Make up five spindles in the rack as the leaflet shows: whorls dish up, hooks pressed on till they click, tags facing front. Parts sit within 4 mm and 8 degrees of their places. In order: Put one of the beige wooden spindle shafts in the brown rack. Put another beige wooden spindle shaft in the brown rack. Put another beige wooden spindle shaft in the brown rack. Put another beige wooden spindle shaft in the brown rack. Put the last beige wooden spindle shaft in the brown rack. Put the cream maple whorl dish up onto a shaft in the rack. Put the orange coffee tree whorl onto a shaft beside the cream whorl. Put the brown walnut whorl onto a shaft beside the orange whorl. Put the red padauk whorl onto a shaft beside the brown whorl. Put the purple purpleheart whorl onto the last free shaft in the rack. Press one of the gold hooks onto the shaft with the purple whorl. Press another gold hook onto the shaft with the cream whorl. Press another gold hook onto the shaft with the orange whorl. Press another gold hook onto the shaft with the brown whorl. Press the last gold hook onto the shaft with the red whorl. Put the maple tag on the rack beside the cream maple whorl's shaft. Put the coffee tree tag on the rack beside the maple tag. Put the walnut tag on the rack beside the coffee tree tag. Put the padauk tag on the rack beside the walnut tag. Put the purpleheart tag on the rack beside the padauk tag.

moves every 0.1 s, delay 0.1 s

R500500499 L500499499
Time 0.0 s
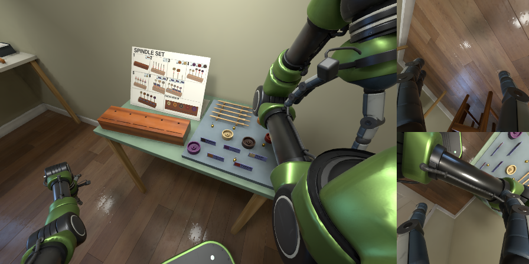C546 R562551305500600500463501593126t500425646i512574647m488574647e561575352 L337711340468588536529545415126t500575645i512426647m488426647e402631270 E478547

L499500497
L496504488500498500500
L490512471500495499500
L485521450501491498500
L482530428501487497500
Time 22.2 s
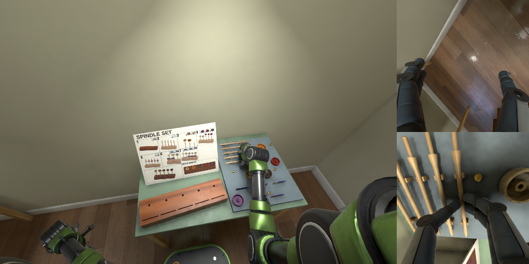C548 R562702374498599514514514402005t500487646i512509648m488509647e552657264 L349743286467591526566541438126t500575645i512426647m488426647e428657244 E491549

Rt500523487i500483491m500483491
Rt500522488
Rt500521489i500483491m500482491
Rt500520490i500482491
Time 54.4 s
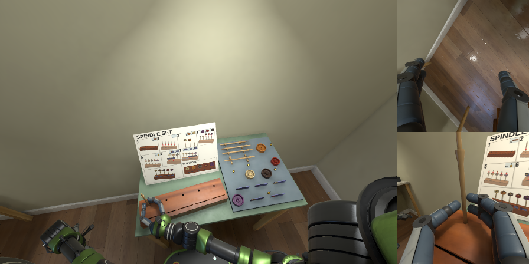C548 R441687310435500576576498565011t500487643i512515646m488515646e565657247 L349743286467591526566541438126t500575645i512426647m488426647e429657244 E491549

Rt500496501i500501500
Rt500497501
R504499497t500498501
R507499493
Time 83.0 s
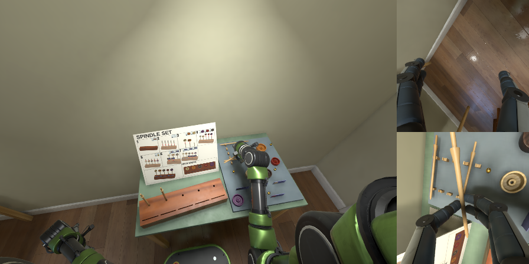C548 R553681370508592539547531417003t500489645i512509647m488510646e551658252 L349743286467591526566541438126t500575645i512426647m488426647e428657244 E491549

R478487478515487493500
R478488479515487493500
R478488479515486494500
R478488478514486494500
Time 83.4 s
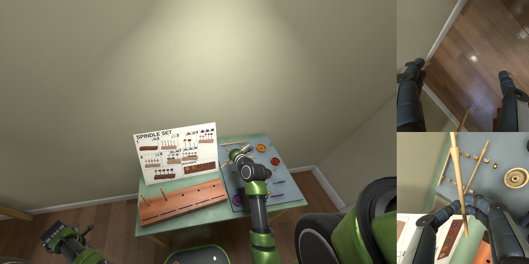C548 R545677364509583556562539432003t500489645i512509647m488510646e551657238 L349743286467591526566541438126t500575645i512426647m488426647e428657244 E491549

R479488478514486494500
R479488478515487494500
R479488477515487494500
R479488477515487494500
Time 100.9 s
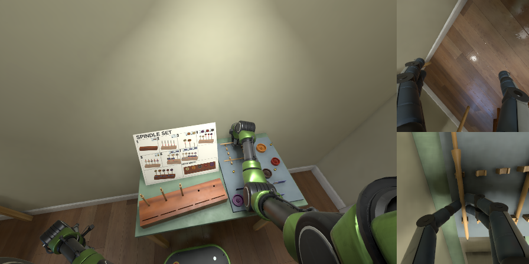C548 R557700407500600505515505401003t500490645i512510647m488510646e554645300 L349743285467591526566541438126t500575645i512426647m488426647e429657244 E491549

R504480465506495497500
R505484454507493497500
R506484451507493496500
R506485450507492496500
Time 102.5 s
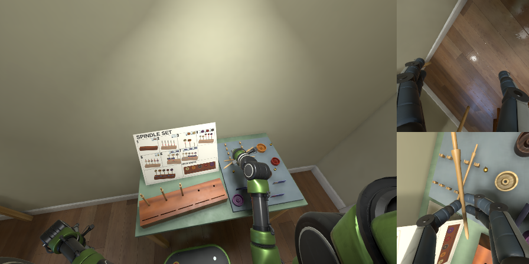C548 R550679363512585550557536426003t500490645i512510647m488510646e550657238 L349743286467591526566541438126t500575645i512426647m488426647e428657244 E491549

R476487482515486493500
R477487482515486493500
R477487482515486492500
R478487482515487492500
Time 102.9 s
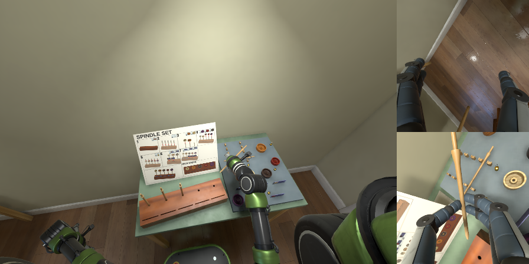C548 R542674358510574566571541443003t500490645i512510647m488510646e552654226 L349743286467591526566541438126t500575645i512426647m488426647e428657244 E491549

R478488482515487492500
R477488482515487493500
R477490482515486493500
R477492481515486493500
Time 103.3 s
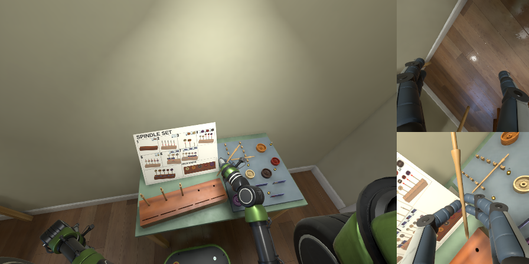C548 R533669352506561579582542462003t500490645i512510647m488510646e555650216 L349743286467591526566541438126t500575645i512426647m488426647e428657245 E491549

R478494481515486492500
R479495482515486492500
R479496483515487492500
R479499483515487492500
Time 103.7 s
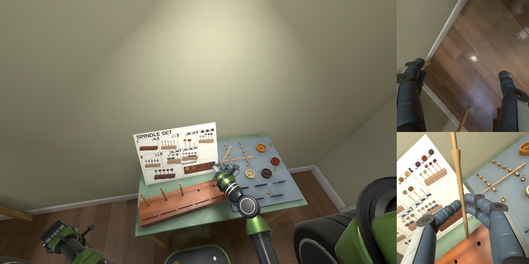C548 R525667346497546589591539483003t500490645i512510647m488510646e559647209 L349743286467591526566541438126t500575645i512426647m488426647e428657245 E491549

R479501483515486492500
R480502482515486492500
R480501482515486492500
R479501482515487492500
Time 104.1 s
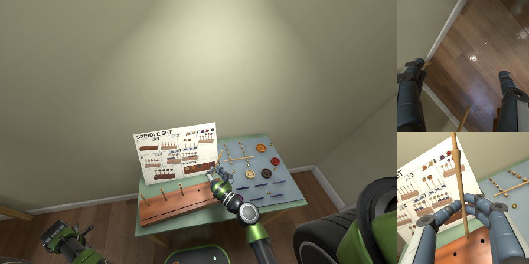C548 R518666341486531594595531504003t500490645i512510647m488510646e562644206 L349743286467591526566541438126t500575645i512426647m488426647e428657245 E491549

R478502482515487492500
R478502482515486493500
R479502483515486493500
R479501483515486492500t500508497m500492497
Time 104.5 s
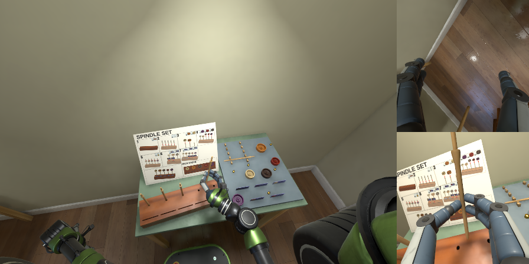C548 R510667335474516595595519523003t500490645i512510647m488510646e565643205 L349743286467591526566541438126t500575645i512426647m488426647e428657245 E491549

R479502483515487492500
R482504484512488493500
R486507488510491495500
R492509493506494497500
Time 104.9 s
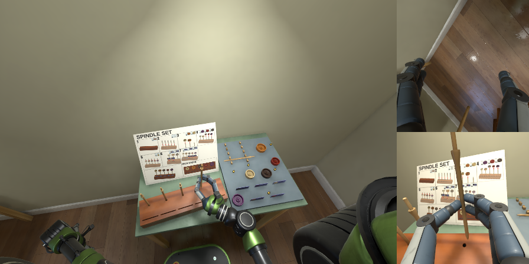C548 R502667329460503592592505540003t500490645i512509647m488510646e566644206 L349743286467591526566541438126t500575645i512426647m488426647e428657245 E491549

R496511497
hold
R501504500
hold
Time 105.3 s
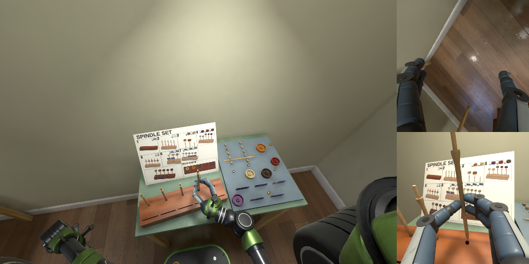C548 R500670327455499589589500545003t500490645i512509647m488510646e565645207 L349743286467591526566541438126t500575645i512426647m488426647e428657245 E491549

hold
hold
R500500500
R500502499501500502500
R501504499501500503500
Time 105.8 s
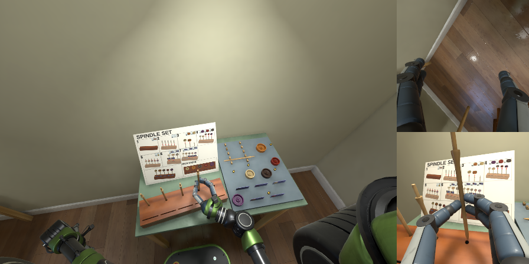C548 R500671327455500589589500545003t500490645i512509647m488510646e565645207 L349743286467591526566541438126t500575645i512426647m488426647e428657245 E491549

R501505499501500503500
R501506500
R501506500
R501507500
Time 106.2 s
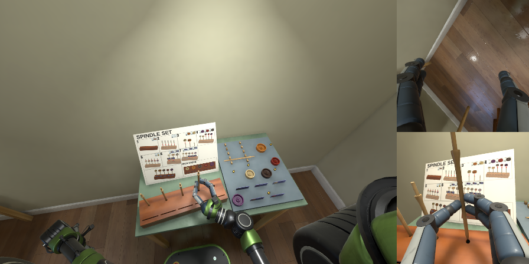C548 R500672327455497589589502545003t500490645i512509647m488510646e565645208 L349743286467591526566541438126t500575645i512426647m488426647e428657245 E491549

R501507499
R500506499
R500506499
R500506499
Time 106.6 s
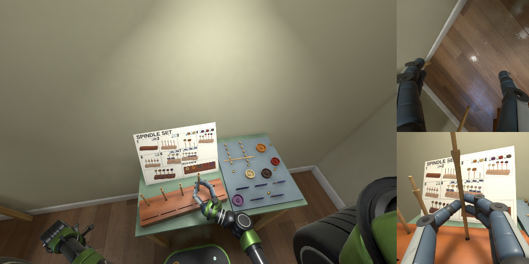C548 R500675327455497589589502545003t500490645i512509647m488510646e565646209 L349743286467591526566541438126t500575645i512426647m488426647e428657245 E491549

R501505499
R501505500
R501505500
R501506500
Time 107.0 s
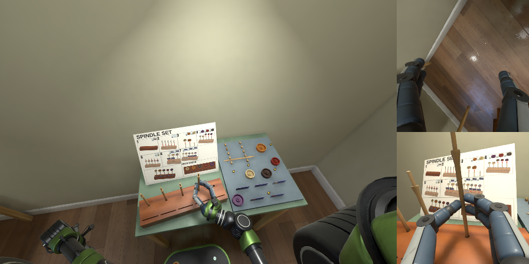C548 R500677327455497589589502545003t500490645i512509647m488510646e565646209 L349743286467591526566541438126t500575645i512426647m488426647e428657245 E491549

R501507500
R501507500
R500507500
R500508499
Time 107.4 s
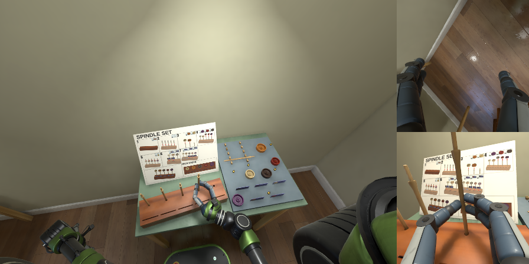C548 R500679327455497589589502545003t500490645i512509647m488510646e564647210 L349743286467591526566541438126t500575645i512426647m488426647e428657245 E491549

R501508499
R501507499
R501507500
R500507499
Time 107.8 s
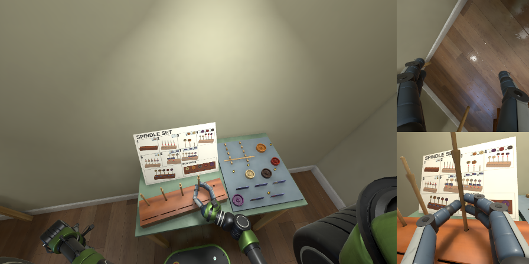C548 R500682327455497589589502545003t500490645i512509647m488510646e564647211 L349743286467591526566541438126t500575645i512426647m488426647e428657245 E491549

R500507499
R500507499
R501507500
R501506500
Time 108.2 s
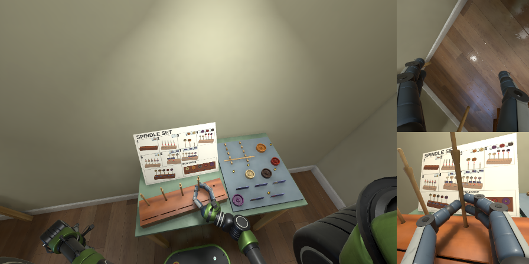C548 R499684327455497589589502545003t500490645i512509647m488510646e564648212 L349743286467591526566541438126t500575645i512426647m488426647e428657245 E491549

R501505500
R501504500
R501503500
R501503499
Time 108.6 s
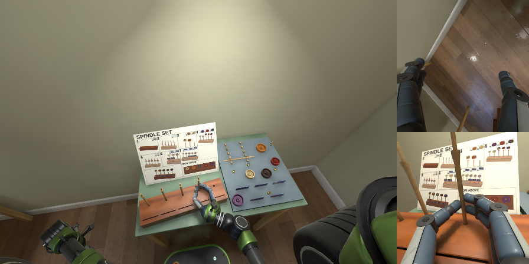C548 R500686327455497589589502545003t500490645i512509647m488510646e564648213 L349743286467591526566541438126t500575645i512426647m488426647e428657245 E491549

R501503499
R501503499
R501503499
R501500499
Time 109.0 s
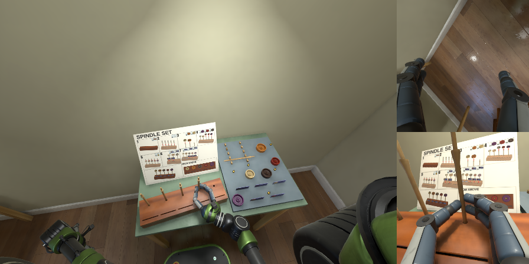C548 R500687327455497589589502545003t500490645i512509647m488510646e563648213 L349743286467591526566541438126t500575645i512426647m488426647e428657245 E491549

hold
hold
R500500500
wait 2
Rt500506498i500492497m500494498
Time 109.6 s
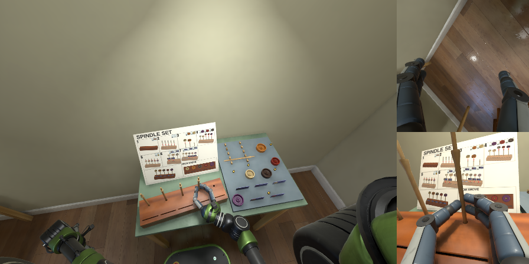C548 R500687327455497589589502545003t500490645i512509647m488510646e563648213 L349743286467591526566541438126t500575645i512426647m488426647e428657245 E491549

R501500499t500502499i500497499m500498499
Rt500499500i500501500m500501500
Rt500498500i500502500m500502500
Rt500497500i500504500m500503500
Rt500496500i500504500m500504500
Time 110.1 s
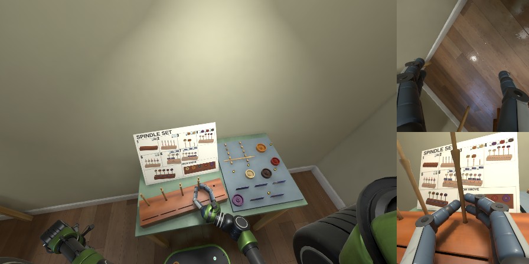C548 R500687327455497589589502545007t500487646i512511647m488512646e563648213 L349743286467591526566541438126t500575645i512426647m488426647e428657245 E491549

Rt500495500i500506500m500505500
hold
hold
hold
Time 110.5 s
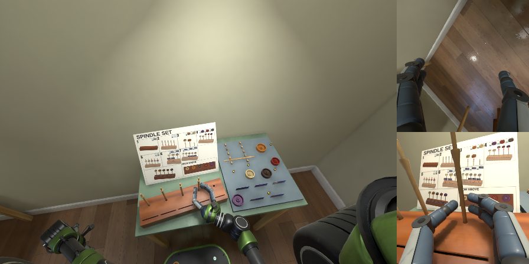C548 R500687327455497589589502545017t500482646i512517647m488517646e563648213 L349743286467591526566541438126t500575645i512426647m488426647e428657245 E491549

hold
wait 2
R502499496
R505499491
R508498485
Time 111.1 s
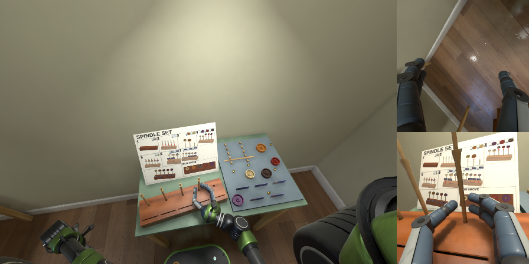C548 R500687327455497589589502545018t500482646i512517647m488517646e563648213 L349743286467591526566541438126t500575645i512426647m488426647e428657245 E491549

R510498482
R510498483
R508498486
R505499491
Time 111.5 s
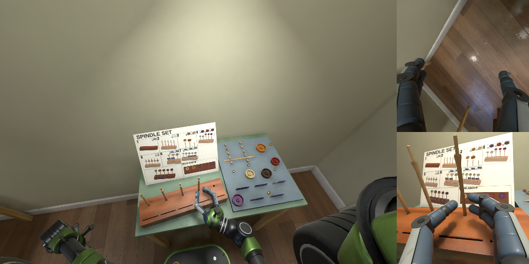C548 R503686321455497589589502545018t500482646i512517647m488517646e563645208 L349743286467591526566542438126t500575645i512426647m488426647e428657245 E491549

hold
hold
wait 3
R502499501499501501500
R503498503498502502500
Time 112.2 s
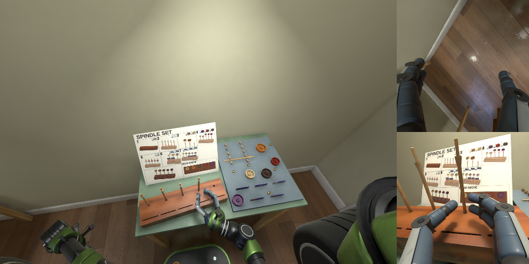C548 R504686319455497589589502545018t500482646i512517647m488517646e563644206 L349743286467591526566541438126t500575645i512426647m488426647e428657245 E491549

R506496506496504503500
R508495508493506504500
R512493512490509505500
R514492514488511506500
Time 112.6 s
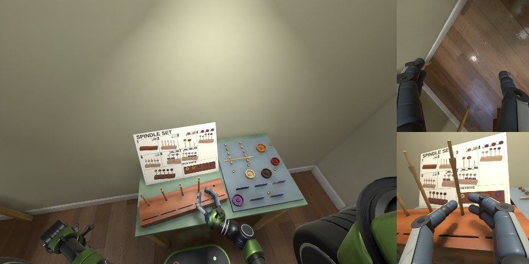C548 R505685321459500591591507541018t500482646i512517647m488517646e563644205 L349743286467591526566541438126t500575645i512426647m488426647e428657245 E491549

R516490517487512506500
R516490518486513507500
R516489518485513507500
R516489518485513507500
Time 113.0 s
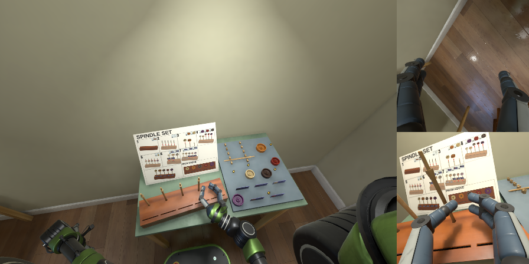C548 R510683327471511595595519527018t500482646i512517647m488517646e565643204 L349743286467591526566542438126t500575645i512426647m488426647e428657245 E491549

R516489519485513507500
R516489519486513507500
R516489519486513508500
R516489519486513507500
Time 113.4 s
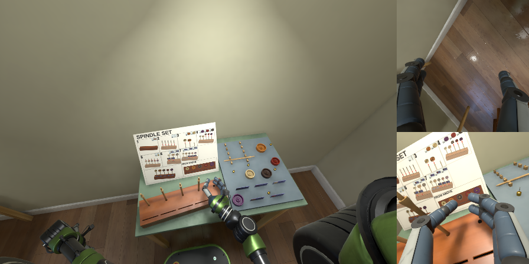C548 R516679334484527595595530508018t500482646i512517647m488517646e566643204 L349743286467591526566542438126t500575645i512426647m488426647e428657245 E491549

R516489520485513507500
R516490520485513507500
R517491520485513508500
R518493519486513508500
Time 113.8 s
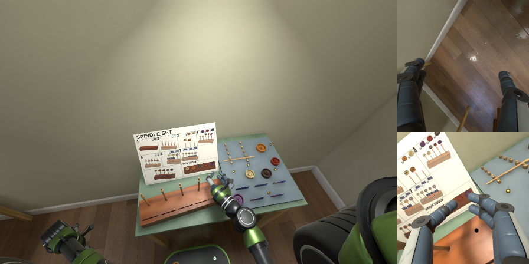C548 R521676340495542591592537488018t500482646i512517647m488517646e564644206 L349743286467591526566542438126t500575645i512426647m488426647e428657245 E491549

R519495519486513508500
R520498518485513507500
R521500518485513507500
R521502518485513507500
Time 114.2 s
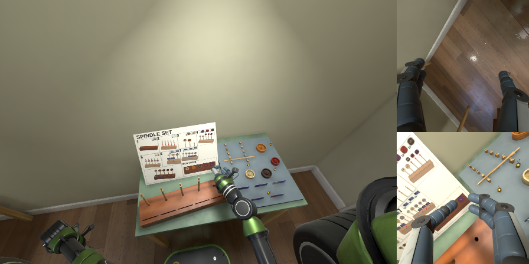C548 R528675347503556583585542468018t500482646i512517647m488517646e560648211 L349743286467591526566541438126t500575645i512426647m488426647e428657245 E491549

R521504517485514507500
R521505517485514507500
R522506517485514507500
R523507518485513508500
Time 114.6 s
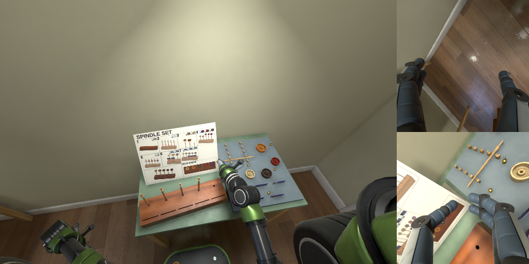C548 R535676353510570571575542448018t500482646i512517647m488517646e556652219 L349743286467591526566541438126t500575645i512426647m488426647e428657244 E491549

R522507518485513508500
R522507519485513507500
R521507518485513507500
R522506518485513507500
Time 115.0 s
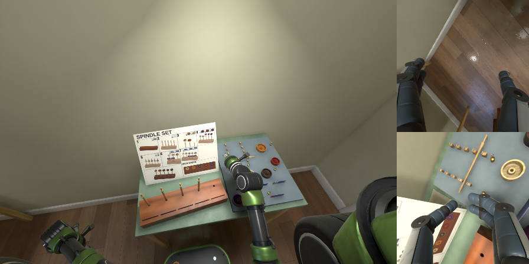C548 R542679359512582555562537431018t500482646i512517647m488517646e552655231 L349743286467591526566541438126t500575645i512426647m488426647e428657244 E491549

R522506518485513507500
R522505518486513507500
R522505518486513507500
R522505517486513507500
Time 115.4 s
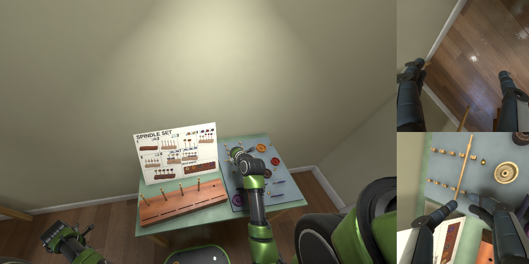C548 R550682365512592538547529417018t500482646i512517647m488517646e551658245 L349743286467591526566541438126t500575645i512426647m488426647e428657244 E491549

R521505518485512507500
R520506519485512507500
R518509522486512507500
R516513522486512506500
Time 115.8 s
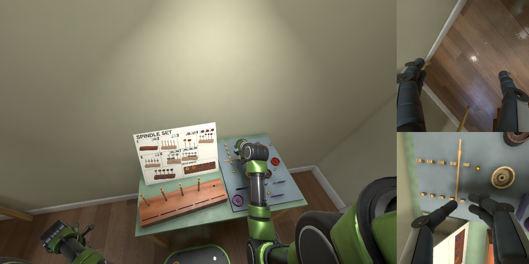C548 R557684371507598520532517407018t500482646i512517647m488517646e551658261 L349743286467591526566541438126t500575645i512426647m488426647e428657244 E491549

R512514521488511506500
R508513519490509505500
R505510514493506503500
R503507509496504502500
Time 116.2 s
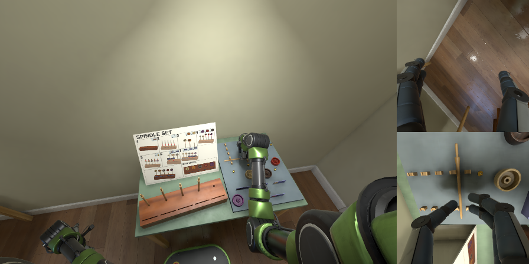C548 R561689378501600504518504402018t500482646i512517647m488517646e553655275 L349743285467591526566541438126t500575645i512426647m488426647e428657244 E491549

R502503504498502501500
hold
hold
hold
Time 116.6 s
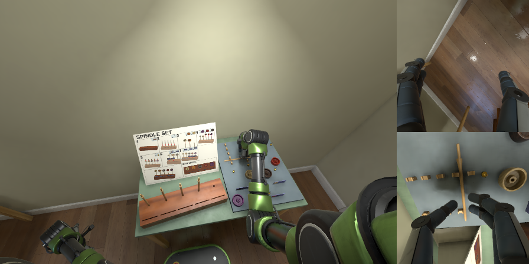C548 R562691380500600500515500401018t500482646i512517647m488517646e554654279 L349743285467591526566541438126t500575645i512426647m488426647e428657244 E491549

Rt500499500
Rt500492503i500508503m500508503
Rt500474505i500525504m500524504
Rt500459503i500544502m500545503
Rt500454497i500546498m500547498
